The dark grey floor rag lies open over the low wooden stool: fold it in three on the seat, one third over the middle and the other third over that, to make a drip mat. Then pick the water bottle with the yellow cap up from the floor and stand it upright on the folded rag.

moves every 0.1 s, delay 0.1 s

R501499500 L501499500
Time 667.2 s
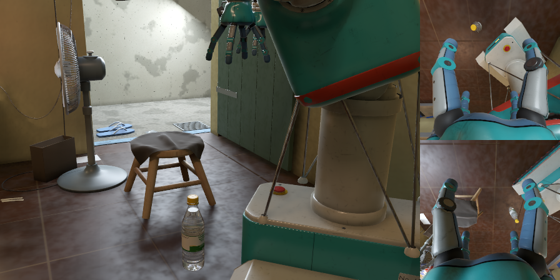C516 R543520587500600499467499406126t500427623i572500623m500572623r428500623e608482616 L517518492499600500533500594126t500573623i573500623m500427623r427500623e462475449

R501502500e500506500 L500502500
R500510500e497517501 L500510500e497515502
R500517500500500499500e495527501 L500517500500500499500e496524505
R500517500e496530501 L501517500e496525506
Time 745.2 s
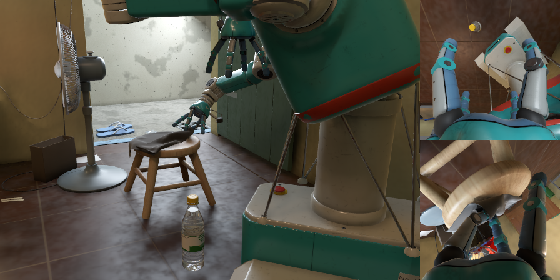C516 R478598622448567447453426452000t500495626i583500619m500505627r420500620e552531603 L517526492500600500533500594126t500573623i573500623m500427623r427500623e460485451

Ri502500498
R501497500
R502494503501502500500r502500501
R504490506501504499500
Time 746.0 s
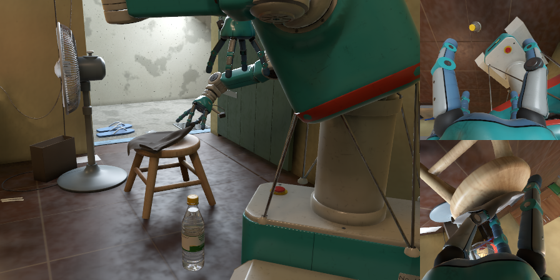C516 R481593625445569452448427454000t500495626i580500621m500505627r424500622e560531605 L517526492500600500533500594126t500573623i573500623m500427623r427500623e460485451

R504492503
hold
hold
hold
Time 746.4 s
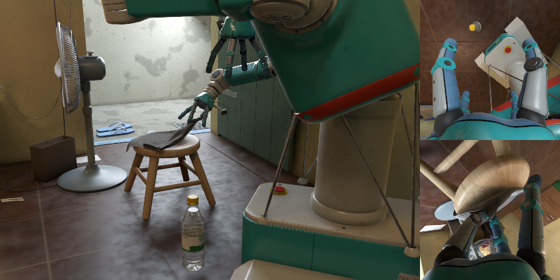C516 R482590627445570454447428455000t500495626i580500621m500505627r425500622e565530608 L517526492500600500533500594126t500573623i573500623m500427623r427500623e460485451

hold
hold
hold
hold
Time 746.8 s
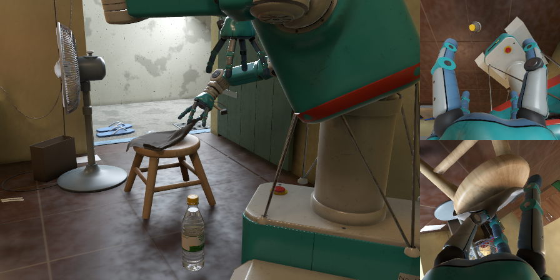C516 R482590627445569454447428455000t500495626i580500621m500505627r425500622e565530608 L517526492500600500533500594126t500573623i573500623m500427623r427500623e460485451

R504502499501500499500
R508505497502500498500
R510506496502499498500
R509506497502499498500
R508507498501499498500
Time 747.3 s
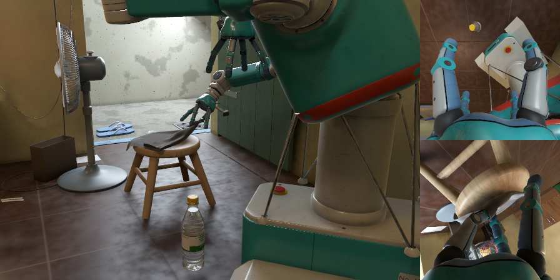C516 R484593626446572455445430454000t500495626i580500621m500505627r425500622e567530608 L517526492500600500533500594126t500573623i573500623m500427623r427500623e460485451

R507508498
R505509498
R504509498
R504509498
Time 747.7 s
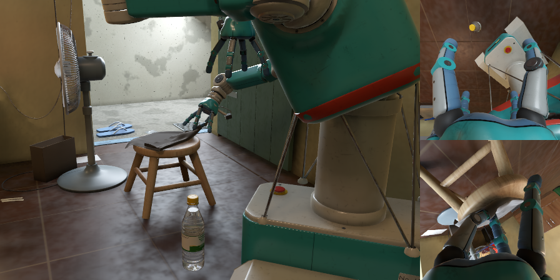C516 R487597625448573455445432453000t500495626i580500621m500505627r425500622e569531607 L517526492500600500533500594126t500573623i573500623m500427623r427500623e460485451

R503508499
R502504500
hold
hold
